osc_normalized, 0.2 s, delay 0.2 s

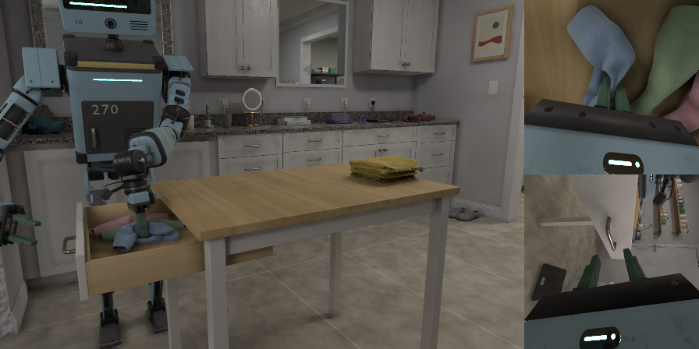R 543 -286 698, 64 74 -20, -1 26 97, 42. L 595 -10 666, 15 8 -98, -99 -4 -16, 6. Base. Camera 1630 -150 1017, -87 45 -18, 46 89 -1

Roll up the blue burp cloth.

[0.000, 0.000, 0.000, 0.000, 0.000, 0.000, 0.24, 0.015, -0.033, -0.002, -0.016, -0.028, 0.012, 0.87, 0.000, 0.000, 0.000]
